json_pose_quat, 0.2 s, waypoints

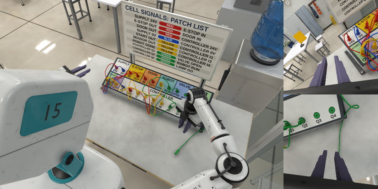R 520 -249 125, -4 2 -100, -44 -90 1, 24. L 594 411 179, 94 0 -34, -16 -89 -44, 23. Base. Camera 15 -272 981, 55 29 -79, 47 -88 0
{"right": {"position": [0.520, -0.249, 0.125], "rotation": [0.003, -0.974, 0.226, 0.023], "gripper": 0.024}, "left": {"position": [0.594, 0.411, 0.179], "rotation": [0.137, -0.794, 0.194, -0.559], "gripper": 0.023}, "base": [0.000, 0.000, 0.000]}

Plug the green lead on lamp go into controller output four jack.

{"right": {"position": [0.493, -0.259, 0.105], "rotation": [0.017, -0.973, 0.185, 0.134]}, "left": {"position": [0.594, 0.411, 0.178]}}
